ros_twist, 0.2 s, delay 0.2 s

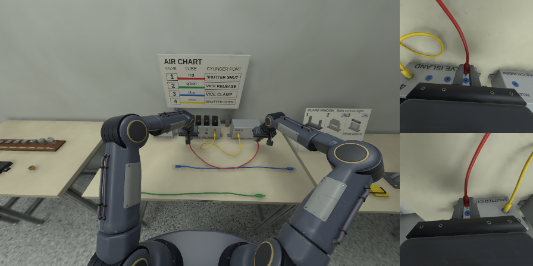R 645 -342 68, 34 0 -94, 0 100 0, 13. L 644 81 68, 34 0 -94, 0 100 0, 13. Base. Camera 57 1 665, 73 2 -68, 3 -100 0

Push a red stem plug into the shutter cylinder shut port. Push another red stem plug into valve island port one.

right_twist: {linear: {x: 0.018, y: -0.001, z: -0.001}, angular: {x: -0.02, y: 0.00, z: 0.00}}
right_gripper: {position: 0.000}
left_twist: {linear: {x: 0.017, y: 0.003, z: -0.002}, angular: {x: 0.00, y: 0.00, z: 0.00}}
left_gripper: {position: 0.000}
cmd_vel: {linear: {x: 0.000, y: 0.000}, angular: {z: 0.00}}
